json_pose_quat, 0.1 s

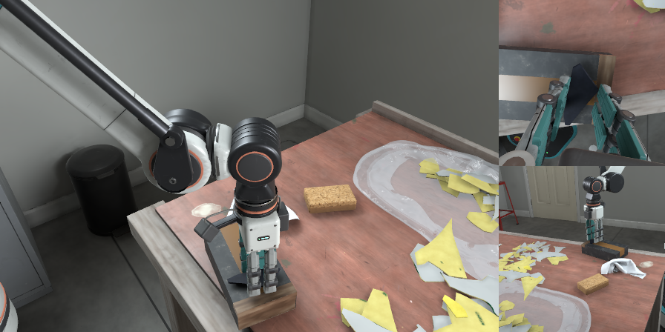R 677 92 81, 0 0 -100, 37 -93 0, 39. Camera 745 -342 629, -14 80 -59, 99 16 -2
{"arm": {"position": [0.677, 0.092, 0.081], "rotation": [0.000, -0.982, -0.186, -0.002], "gripper": 0.039}}

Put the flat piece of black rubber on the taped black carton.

{"arm": {"position": [0.679, 0.092, 0.076], "rotation": [0.000, -0.982, -0.186, -0.001], "gripper": 0.028}}
